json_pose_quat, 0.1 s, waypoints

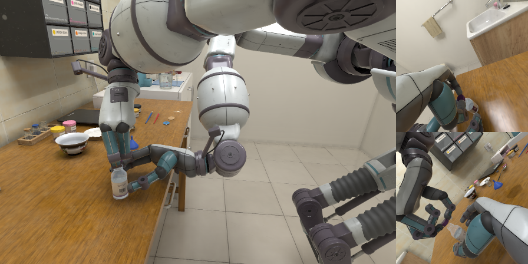R 778 296 42, 69 69 -21, 71 -71 0, 60, tips 22 19 153, 30 99 155, 6 99 154. L 787 310 90, 0 0 -100, 34 -94 0, 7, tips 25 -38 133, 27 -75 135, 8 -56 81. Camera 601 749 348, 4 -93 -37, -100 -6 4
{"right": {"position": [0.778, 0.296, 0.042], "rotation": [0.241, -0.718, -0.297, -0.581], "gripper": 0.060, "thumb": [0.022, 0.019, 0.153], "index": [0.030, 0.099, 0.155], "middle": [0.006, 0.099, 0.154]}, "left": {"position": [0.787, 0.310, 0.090], "rotation": [0.000, 0.985, 0.174, 0.000], "gripper": 0.007, "thumb": [0.025, -0.038, 0.133], "index": [0.027, -0.075, 0.135], "middle": [0.008, -0.056, 0.081]}}

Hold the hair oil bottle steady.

{"right": {"position": [0.786, 0.304, 0.040], "rotation": [0.240, -0.720, -0.300, -0.578], "gripper": 0.049, "thumb": [0.022, 0.023, 0.153], "index": [0.030, 0.092, 0.155], "middle": [0.006, 0.093, 0.154]}, "left": {"position": [0.787, 0.311, 0.090], "gripper": 0.000, "thumb": [0.024, -0.041, 0.132], "index": [0.027, -0.072, 0.134]}}
